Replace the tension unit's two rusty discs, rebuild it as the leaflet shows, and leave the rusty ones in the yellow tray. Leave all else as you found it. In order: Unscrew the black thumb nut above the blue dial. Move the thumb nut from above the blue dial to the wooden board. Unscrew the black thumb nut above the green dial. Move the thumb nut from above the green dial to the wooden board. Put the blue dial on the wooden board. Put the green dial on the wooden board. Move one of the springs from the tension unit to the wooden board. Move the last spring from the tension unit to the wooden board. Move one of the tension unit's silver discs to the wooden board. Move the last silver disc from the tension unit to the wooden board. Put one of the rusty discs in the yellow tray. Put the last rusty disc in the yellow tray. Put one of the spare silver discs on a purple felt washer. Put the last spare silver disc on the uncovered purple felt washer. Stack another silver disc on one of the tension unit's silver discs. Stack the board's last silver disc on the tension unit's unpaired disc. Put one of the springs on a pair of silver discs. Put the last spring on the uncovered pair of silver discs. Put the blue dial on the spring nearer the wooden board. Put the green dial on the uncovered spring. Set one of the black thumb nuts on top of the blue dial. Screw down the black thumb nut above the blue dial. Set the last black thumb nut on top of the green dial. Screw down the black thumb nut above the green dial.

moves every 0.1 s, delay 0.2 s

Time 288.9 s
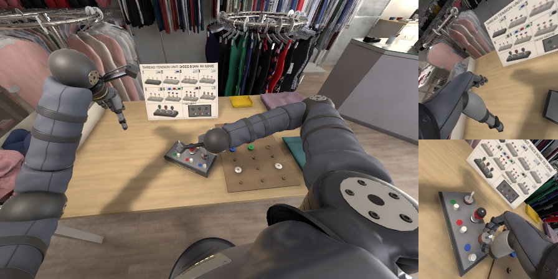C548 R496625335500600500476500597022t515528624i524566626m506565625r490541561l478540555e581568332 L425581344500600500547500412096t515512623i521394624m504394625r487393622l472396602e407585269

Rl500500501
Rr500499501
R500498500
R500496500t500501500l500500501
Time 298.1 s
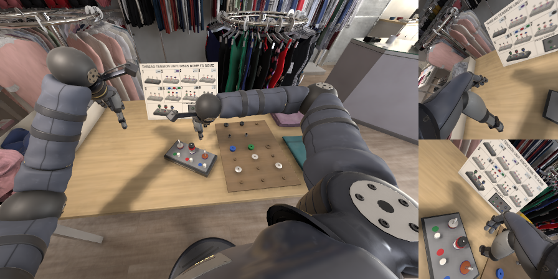C548 R488608350500600500476500597037t515521625i524573626m506573625r490540566l478540559e578559334 L425580344500600500547500412096t515512623i521394624m504394625r487393622l472396602e408585269

R467502497e466501507
R475505498e474503504
R483508499t500499500
R490511499
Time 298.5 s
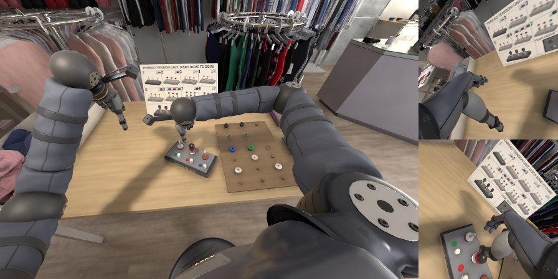C548 R472610349500600500476500597037t515521625i524573626m506573625r490540566l478540559e560559339 L425581344500600500547500412096t515512623i521394624m504394625r487393622l472396602e408584269

R494515498i500501500m500501500
R497515499
R499516499t500499500
R500517500
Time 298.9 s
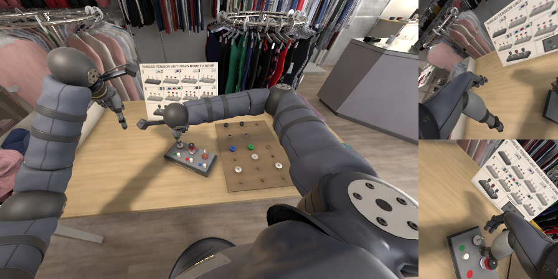C548 R468615349500600500476500597038t515521625i524573626m506574625r490540566l478540559e554562339 L425580344500600500547500412096t515512623i521394624m504394625r487393622l472396602e407585269

R500516501
R500512500
R500506500
R500502500
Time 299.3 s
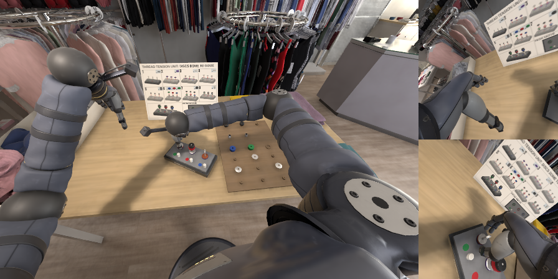C548 R468622349500600500476500597039t515520625i524574626m506574625r490540566l478540559e554566339 L425580344500600500547500412096t515512623i521394624m504394625r487393622l472396602e407585269

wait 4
R500500500
hold
hold
R500502500m500499500
R500504500t500502500i499499500
R500505501i499498500m500498500
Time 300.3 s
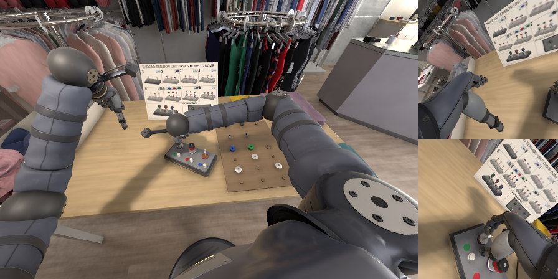C548 R468623349500600500476500597039t515520625i524574626m506574625r490540566l478540559e554567339 L425580344500600500547500412096t515512623i521394624m504394625r487393622l472396602e408585269

R500506501i500499500m500499500
R500506501i500498500m500498500
R500504501i500499500m500499500e499499500
R500502500
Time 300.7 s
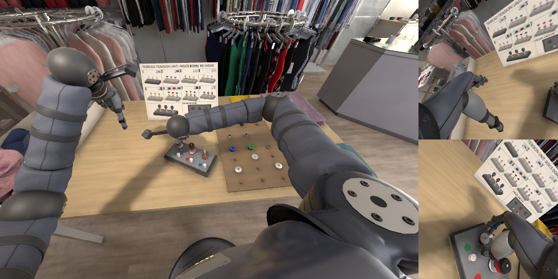C548 R468626349500600500476500597036t515522625i523572626m506572625r490540566l478540559e554568339 L425580344500600500547500412096t515512623i521394624m504394625r487393622l472396602e408585269

hold
hold
hold
hold
